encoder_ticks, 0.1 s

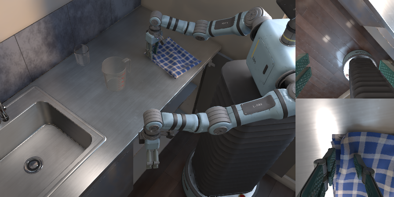R joints 39 33 59 27 -101 38, 447 -452 933, 2 1 -100, -82 -57 -2, 35. L joints 63 0 42 0 -106 0, 552 212 1014, 0 0 -100, 0 -100 0, 120. Torso joints 443. Camera 675 782 2090, -11 -61 -78, -99 12 4
2495,2428,2714,2353,903,2482,35,2770,2048,2530,2047,844,2047,120,443

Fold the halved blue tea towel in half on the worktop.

2507,2421,2696,2340,903,2476,38,2771,2048,2529,2047,844,2047,120,443
